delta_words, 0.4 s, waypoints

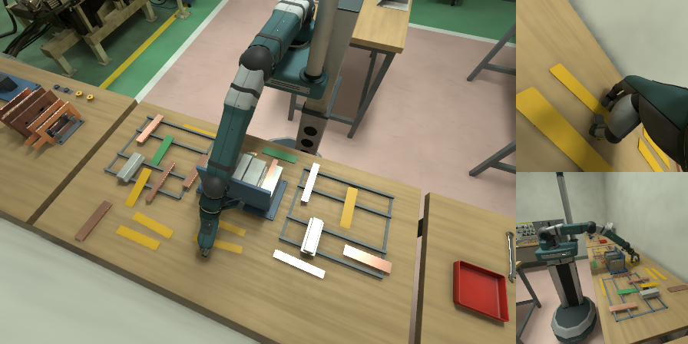R -166 846 214, -12 99 2, -26 -1 -96, 11, tips 17 28 106, 18 65 107, 7 44 72. Base. Camera 842, -1 87 50, 100 1 0

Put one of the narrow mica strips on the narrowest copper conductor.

R left 1 up 47 away 1 tipaway 0 close 11t501505498i501494498m500500496 B500500500
